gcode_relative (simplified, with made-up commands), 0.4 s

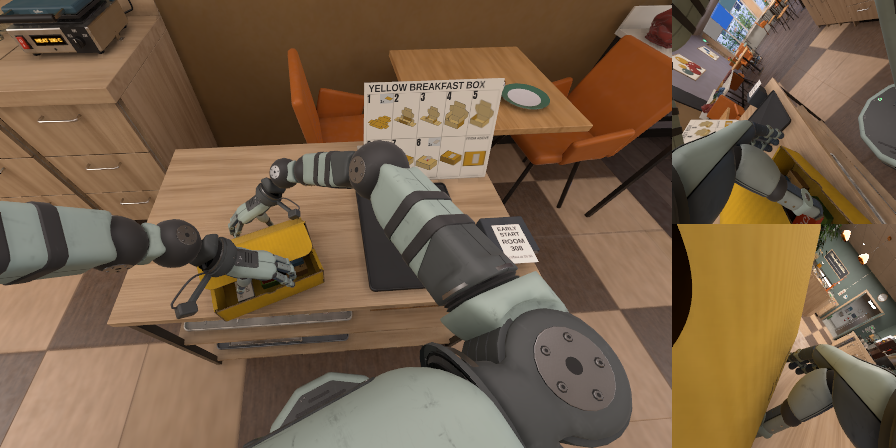R 586 -4 804, 1 10 -99, 6 99 10, 81, tips 16 -10 103, 19 89 104, 3 89 105, -11 90 102. L 372 5 908, 1 0 -100, 24 97 1, 81, tips 12 11 103, 18 -89 104, 3 -90 105, -12 -89 102. Base. Head -25 55. Camera 121 -30 1430, 52 -24 -82, -42 -91 0

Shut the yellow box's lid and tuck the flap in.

T1 G91 G1 X-0.3 Y0.1 Z0.2
T1 M100 (thumb) -2.7 2.0 -0.8
T2 G91 G1 X5.0 Y0.2 Z36.9 A0.0 B0.9 C0.0 S80.6
T2 M100 (ring) 1.2 -1.2 0.0
